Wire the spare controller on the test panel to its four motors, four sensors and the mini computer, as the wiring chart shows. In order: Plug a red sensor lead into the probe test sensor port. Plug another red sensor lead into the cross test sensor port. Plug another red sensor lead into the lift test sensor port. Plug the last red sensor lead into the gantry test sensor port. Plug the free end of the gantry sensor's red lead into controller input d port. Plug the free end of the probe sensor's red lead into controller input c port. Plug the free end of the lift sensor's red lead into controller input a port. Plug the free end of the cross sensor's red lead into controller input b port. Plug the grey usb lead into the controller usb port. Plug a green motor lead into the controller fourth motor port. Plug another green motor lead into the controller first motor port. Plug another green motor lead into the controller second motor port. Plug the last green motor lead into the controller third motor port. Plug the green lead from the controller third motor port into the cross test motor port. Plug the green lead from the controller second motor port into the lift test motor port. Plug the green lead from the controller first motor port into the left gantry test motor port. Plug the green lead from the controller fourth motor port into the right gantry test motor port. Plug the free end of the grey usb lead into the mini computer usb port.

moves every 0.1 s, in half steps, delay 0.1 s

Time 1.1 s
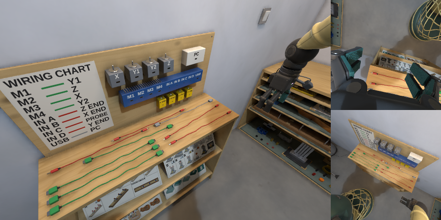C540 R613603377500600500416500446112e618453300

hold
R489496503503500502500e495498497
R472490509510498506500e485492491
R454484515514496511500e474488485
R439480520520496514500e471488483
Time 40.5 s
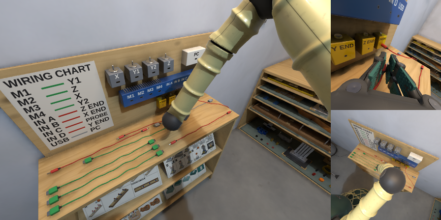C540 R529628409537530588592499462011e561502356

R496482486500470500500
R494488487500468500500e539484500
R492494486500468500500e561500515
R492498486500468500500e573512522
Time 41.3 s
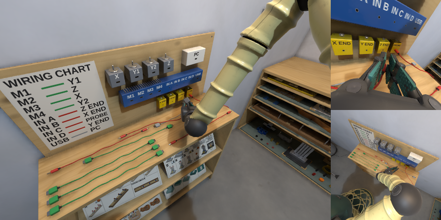C540 R524625402490530595599499511011e584501359

R474500477500468500500e548510510
R472500476500468500500e527500502
R467498473500468500500e515494498
R463500471500468500500e514496496
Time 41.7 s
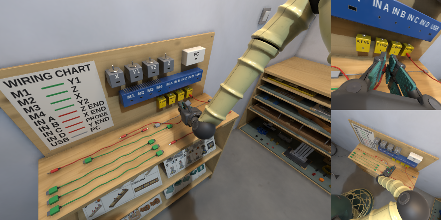C540 R518625397470530591595499531011e590501359

R463500471500468500500e511496497
R464502474500468500500e510498499
R469500477500474500500e507498500
R477500484500482500500e504500500
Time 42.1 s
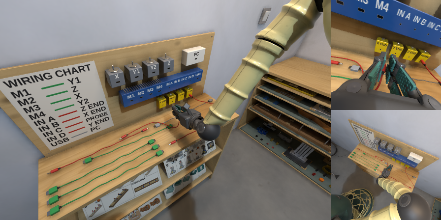C540 R510625391450530581585498553011e592501359

R488500493e503500499
R497500498
hold
hold
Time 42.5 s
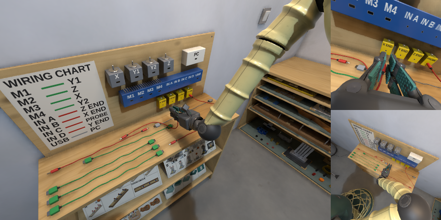C540 R509625390448530580584499554011e592501359

hold
hold
R494500506500498500500
R487500513
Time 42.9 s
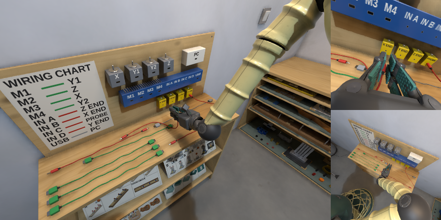C540 R509625391448530580584499555011e592501359

R482500522
R479498527499498502500e493500500
R479500527
R481500528498498499500
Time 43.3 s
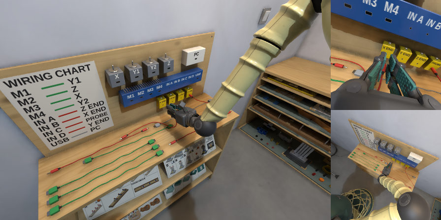C540 R505625397447530579583499556011e591501359

R481500528498498499500
R481498528500498500500e517514507
R485498521500498500500e531520511
R491498515e529518510
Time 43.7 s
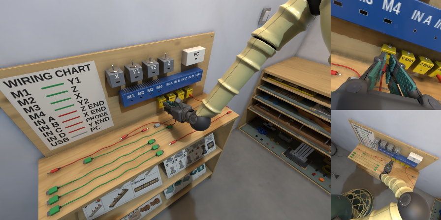C540 R501625403446531578582499557011e594504360

R496498507
R497498501
hold
hold
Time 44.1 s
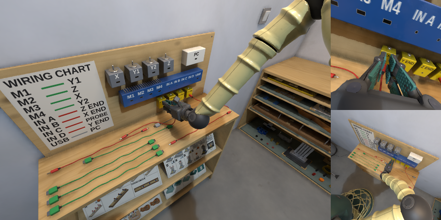C540 R500625404446531578582499557011e595505361

R499500502
R496500502
R495500501
R495500504
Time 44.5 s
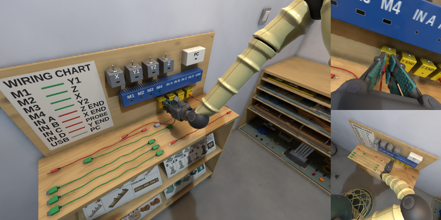C540 R500625404446531578582499557011e595505361

hold
R496500502
hold
hold
R496500502
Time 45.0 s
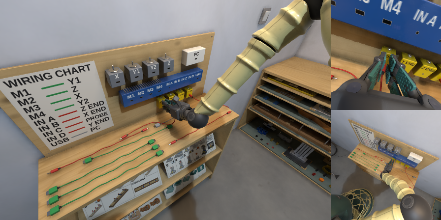C540 R499625405446531578582499557011e595505361

R495500504
R494500506
R493502508
R493502508
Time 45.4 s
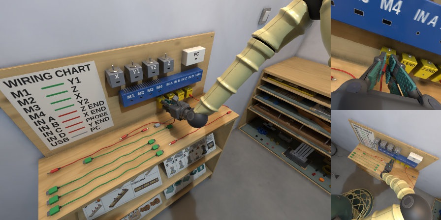C540 R499625405446531578582499557011e595506361

R492502509
R491502511
R490500513
R489500514
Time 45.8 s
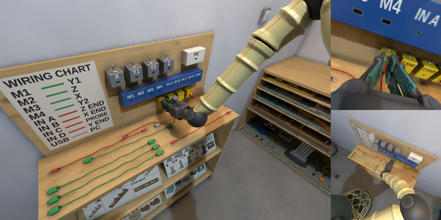C540 R499625406446532578582499557011e594505361

R488500516
R489500514
R490502513
hold
